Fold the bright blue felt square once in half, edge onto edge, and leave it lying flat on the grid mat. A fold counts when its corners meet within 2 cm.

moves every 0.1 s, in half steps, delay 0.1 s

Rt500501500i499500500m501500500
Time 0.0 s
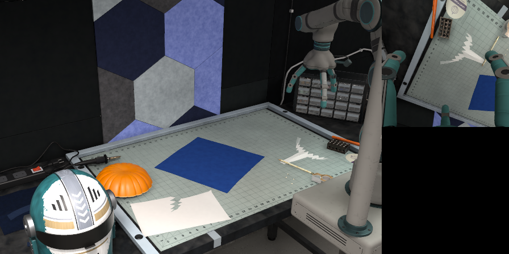C525 R628659675500600500416500446185t500394679i591553679m409553679e638559572

R484502497500504500500t500512500i490494500m510494500
R460506493500510500500
R433510489500516500500t500510499i491495499m509495499
R409512483500520500500t500507499i491495499m509495499
R397514481500524500500t500506500i490495500m510494500
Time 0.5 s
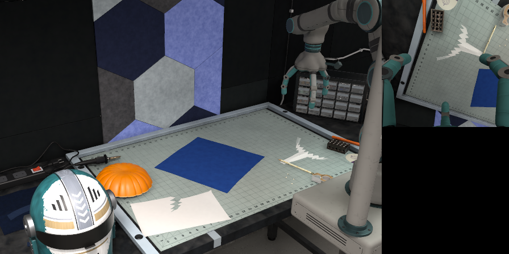C525 R617661673500600500411500454164t500408679i579546679m421546679e636559572

R395516482500524502500t500506500i490494500m510494500
R395516482500524502500t500506500i489494500m511494500
R393516482500524502500t500507500i490494500m510494500
R393516482500524502500t500508500i490494500m510494500
R395518480500524502500t500509500i490494500m510494500
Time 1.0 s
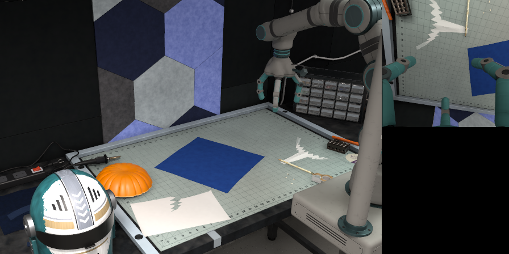C525 R584666667501600500402501479128t500420679i562536679m438536679e625562574

R395516482500524502500t500509500i490494500m510494500
R395516482500524502500t500509500i490494500m510494500
R395518482500522502500t500509500i490494500m510494500
R395518482500522502500t500509500i490494500m510494500
R397522483500522502500t500512500i490494500m511494500
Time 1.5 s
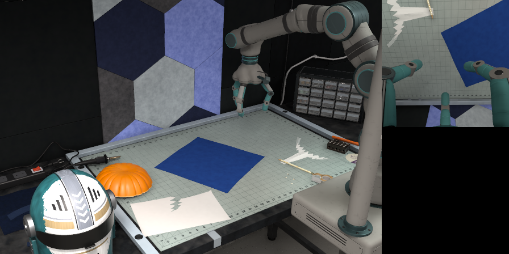C525 R554671662501600500400501502095t500435679i546527679m454527679e612568578

R397524483502522502500t500512500i495497500m505498500
R397528483502522504500t500512500i496497500m505498500
R399532483500522504500t500512500i497498500m503498500
R403540483500524502500t500502500i495497499m505497499
R405546485500524502500t500509497i484491495m515491495
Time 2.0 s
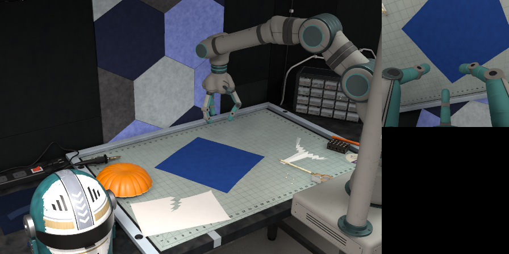C525 R526679657501600500403501524071t500452679i538522679m462522679e596579582

R407552485500526502500t500504499i496498499m504498499
R409556485500528502500t500511498i490495497m510494497
R415558486502526502500t500500502i508505503m492504503
R423556488502524502500t500498502
R436546491500520504500
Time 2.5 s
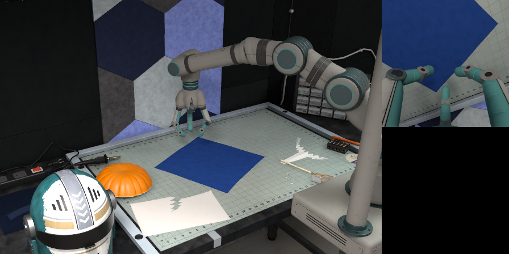C525 R501695653501600500412501548061t500458679i535520678m466520678e579598584

R456532495500514504500
R478516500502508502500
R492506501m499501500
R500502500500500502500
hold
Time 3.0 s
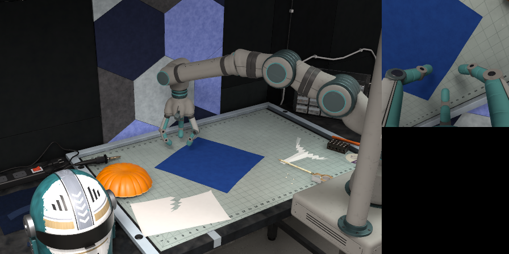C525 R495699652500600500416500554067t500457679i538522679m462522679e575605585

hold
R500500500
R500504500
R498524500
R498544502
R500544500
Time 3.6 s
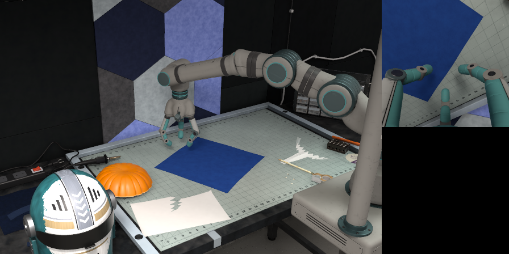C525 R495702652500600500416500554067t500457679i538522679m462522679e575605585

R500530500
R500522500
R500516500
hold
hold
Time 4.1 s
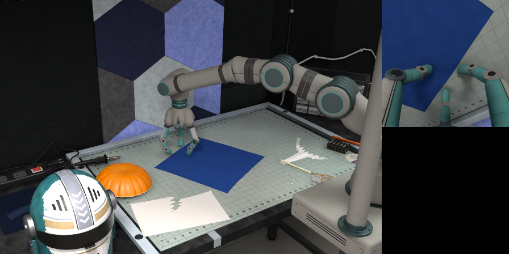C525 R495710652500600500416500554068t500456679i538522679m462522679e573609586

R502504500
R502502500
Rt500505500i495497500m505497500
hold
Rt500505500i495497500m505497500
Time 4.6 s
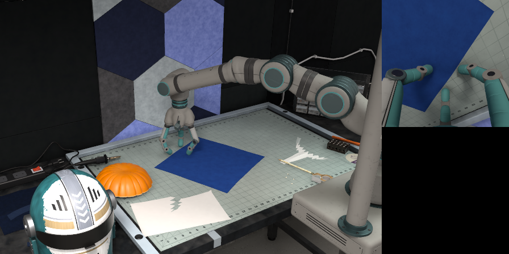C525 R495709652500600500416500554061t500459679i534520679m465520679e573609586

Rt500506500i495497500m505497500
Ri495497500m505497500
Rt500506500i495497500m505497500
Rt500506500i495497500m505497500
Rt500506500i495497500m505497500
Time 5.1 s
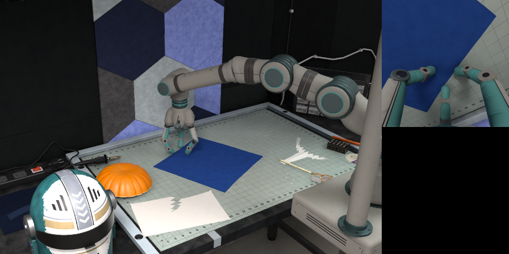C525 R495709652500600500416500554046t500465679i528516679m472516679e574609586

Rt500507500i495497500m505497500
Rt500507499i495497499m505497499
Rt500507499i495497499m505497499
Rt500506500i495497500m505497500
Rt500505500i496497500
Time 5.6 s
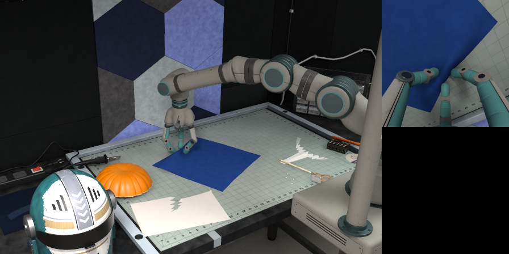C525 R495709652500600500416500554031t500473679i521512679m479512679e574609586

Rt500506500i496497500m504497500
Rt500506500i495497500m505497500
Rt500506500i495497500m505497500
Rt500501499i495497499m505497499
R500504500i494497499m506497499
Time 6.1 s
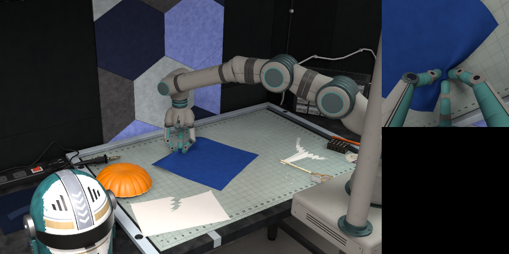C525 R495709652500600500416500554016t500480680i514508679m485509679e574609586

Rm506497499
Ri495497500
Ri495497500m505497500
Ri495497499m505497499
Ri496498499m506497499
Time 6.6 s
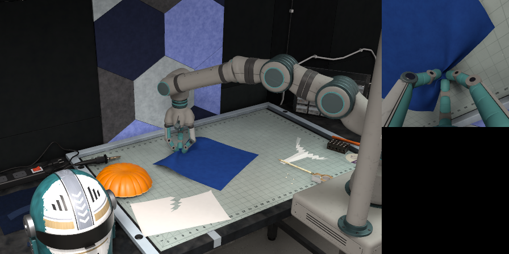C525 R495709652500600500416500554010t500479679i510505680m489505680e574609586

Rm503499498
Rt500509496i485492491m514493491
Rt500518490i474486481m525487481
Rt500524486i468482473m533483474
Rm532484474
hold
Rt500521488
R502500498
R502494498
R502480498
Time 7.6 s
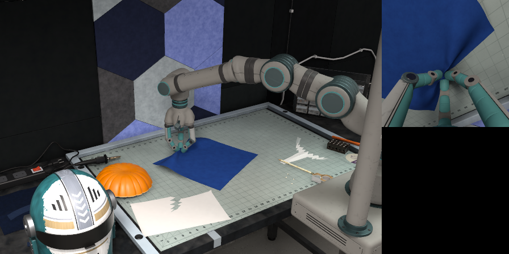C525 R495709652500600500416500554005t500482677i508504679m490503679e574609586

R504460498
R508446495
R515442491
R517446487
R519454487
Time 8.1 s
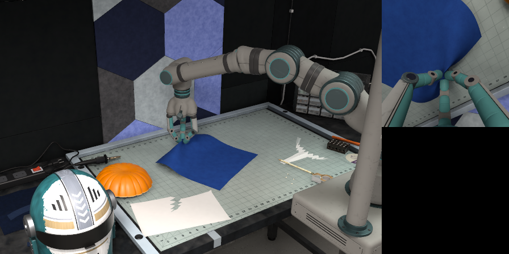C525 R498696650499600500416499554005t500482677i508504679m491503679e578599583

R515470491
hold
R500498500
hold
hold
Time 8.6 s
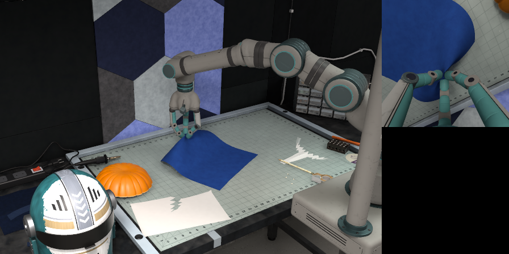C525 R500692649500600500416500554005t500482677i508503679m491503679e580595582

hold
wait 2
R508474495
R519448487
R534430478
R548430469
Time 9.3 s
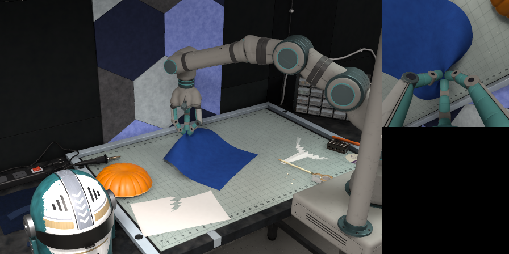C525 R502684647500600500416499554005t500482677i508504679m491503679e584587579

R561436462
R571456455
R576490451
R574524453498498498500
R563554458
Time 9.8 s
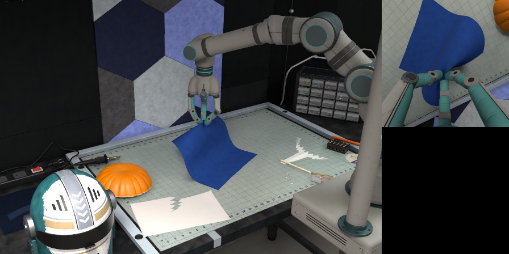C525 R521674635499600500416499554005t500482677i508503679m491503679e601570569

R550572468
R536588477
R523592486
R521580485
R523560486
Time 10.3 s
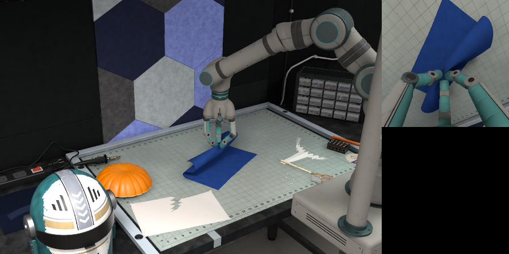C525 R532697628500600500415500553005t500482677i508503679m491503679e602571569

R523538486
R519522489
R511510493
hold
hold
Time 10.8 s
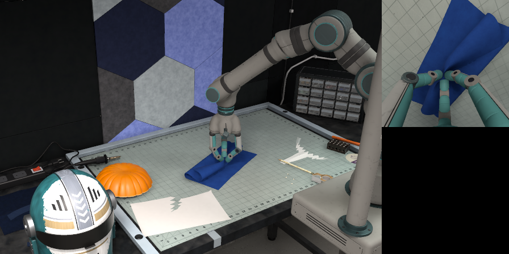C525 R537704625500600500415500553005t500482677i508503679m491503679e602571568

hold
Rt500517490i474486479m527487479
Rt500500497i495499492m505500492
Rt500480501i521514500m480514500
Rt500477501i525516500m471520501
Rt500477503i531519503m470519503
Rt500489501i517510501m484510501
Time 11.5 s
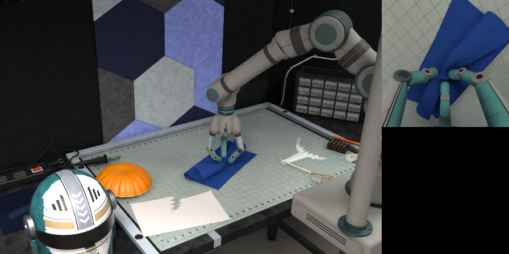C525 R537704625500600500415500553049t500462678i527516678m470517678e602571568

Rt500496500m495503500
Ri501501500
R500488500t500489500i510506500m491505500
R500470500t500477500i520511500m480511500
R498442502t500468500i529516500m472516500
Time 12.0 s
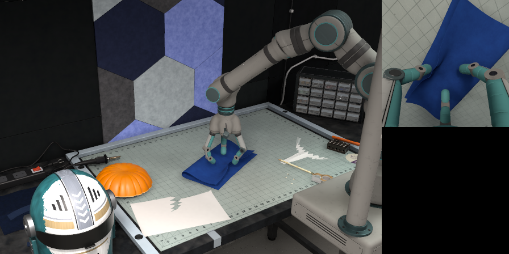C525 R537703625500600500415500553076t500452679i541524679m459524679e603571568

R492416505500502500500t500470500i530517500m470517500
R479402515t500481500
R466402522t500489499
R464418523t500495500
R468440522t500497500m499501500
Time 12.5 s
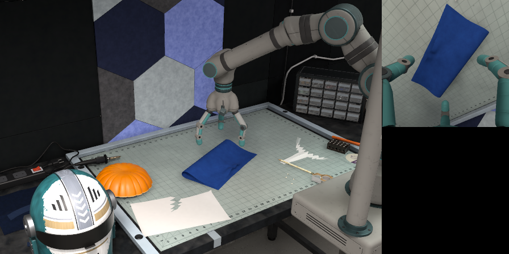C525 R532681628499600500416499554156t500413679i577544679m423544679e608566565

R477462514
R490484505
hold
R500502500
hold
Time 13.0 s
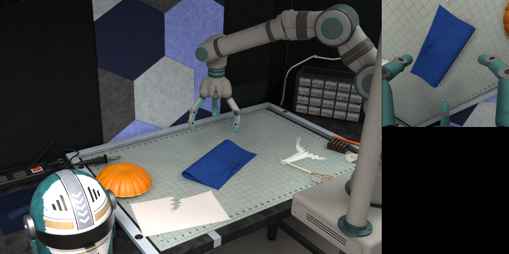C525 R527672631500600500416500554160t500410679i578545679m422545679e605567567

hold
hold
hold
hold
hold
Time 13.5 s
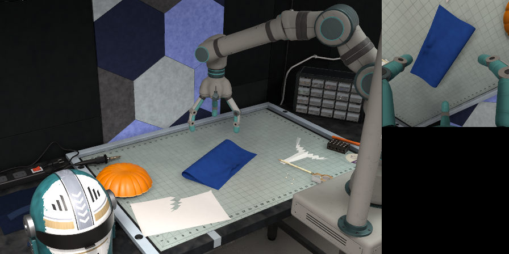C525 R527672631500600500416500554160t500410679i578545679m422545679e605567566

hold
hold
hold
hold
hold
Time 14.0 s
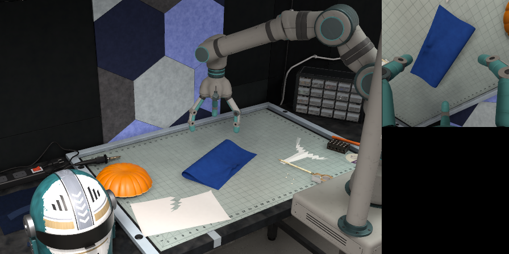C525 R527672631500600500416500554160t500410679i578545679m422545679e605567566

done
